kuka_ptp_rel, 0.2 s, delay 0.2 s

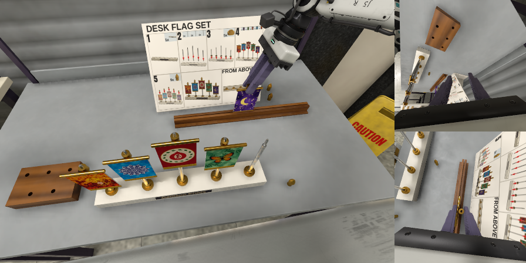R joints 97 43 -110 67 -60 71 -71, 571 -260 141, 1 34 -94, 100 -4 0, 22. L joints 84 93 -78 97 123 -68 -51, 462 411 263, 42 -53 -74, 78 62 0, 51. Torso joints 353. Base. Head -10 55. Camera 141 -12 551, 56 -10 -82, -17 -99 0

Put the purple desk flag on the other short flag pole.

R: PTP_REL {A1 0.44, A2 -0.04, A3 0.17, A4 -0.09, A5 0.06, A6 0.56, A7 0.15}
R: GRIP(0.4)
